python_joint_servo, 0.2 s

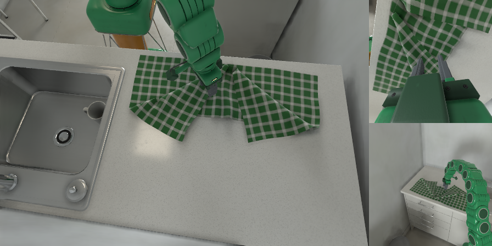R joints 44 12 8 18 -4 23 -90, 494 -516 994, 15 4 -99, 60 -80 6, 37. Camera 491 -854 1564, -9 34 -93, 99 13 -5
arm.servo_j([0.766, 0.214, 0.135, 0.307, -0.072, 0.399, -1.564])
arm.gripper.move(0.037)

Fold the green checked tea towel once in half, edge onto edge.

arm.servo_j([0.773, 0.231, 0.139, 0.280, -0.125, 0.426, -1.723])
arm.gripper.move(0.042)
